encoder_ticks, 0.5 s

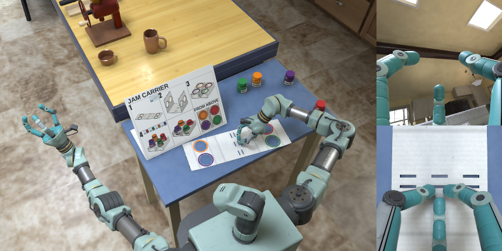R joints 78 69 -86 96 -88 76 -142, 483 -321 840, 9 53 -84, 78 -56 -27, 11, tips 0 -15 147, 13 8 147, -10 6 145. L joints 67 18 -21 26 20 75 33, 744 434 1181, 39 28 88, 63 -78 -3, 62, tips 0 39 146, 34 -20 146, -34 -20 146. Torso joints 282. Base. Camera -232 274 2143, 55 -25 -79, -45 -89 -3
2939,2830,1066,3140,1046,2915,430,11,0,-15,147,13,8,147,-10,6,145,2812,2251,1813,2343,2273,2904,2426,62,0,39,146,34,-20,146,-34,-20,146,282,0,0,2048

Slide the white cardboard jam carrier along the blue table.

2928,2811,1069,3235,1004,2860,568,17,0,-15,147,13,8,147,-16,9,148,2896,2353,1596,2173,1956,2989,2161,62,0,39,146,34,-20,146,-34,-20,146,282,0,0,2048
